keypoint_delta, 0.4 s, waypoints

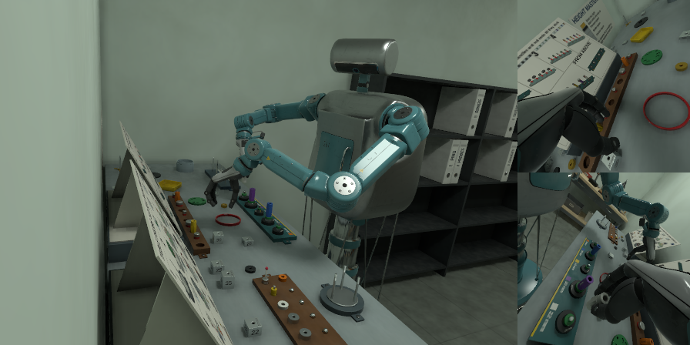R -17 381 1366, -1 100 0, 11 0 -99, 13, tips 15 29 124, 24 57 125, 6 58 125. L -79 406 1071, 1 100 0, 98 0 -20, 41, tips 15 -19 124, 24 -74 125, 6 -75 125. Base. Camera 514, 3 26 96, 100 -10 0

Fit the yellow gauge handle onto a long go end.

R501524523503500490501500514t502512497i499494498m500494498 L441505466503501516493499480t500500500m500500500 B500500500
